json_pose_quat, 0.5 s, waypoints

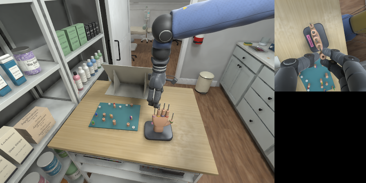R 625 -117 1118, -9 0 -100, -87 49 8, 3, tips 0 -13 176, 15 14 178, -15 11 177. Camera 143 -8 1568, 79 -2 -61, -3 -100 0
{"arm": {"position": [0.625, -0.117, 1.118], "rotation": [0.039, 0.503, -0.863, -0.025], "gripper": 0.003, "thumb": [0.000, -0.013, 0.176], "index": [0.015, 0.014, 0.178], "middle": [-0.015, 0.011, 0.177]}}

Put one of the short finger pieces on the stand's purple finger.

{"arm": {"position": [0.626, -0.118, 1.069], "gripper": 0.002, "index": [0.015, 0.012, 0.178], "middle": [-0.015, 0.012, 0.178]}}
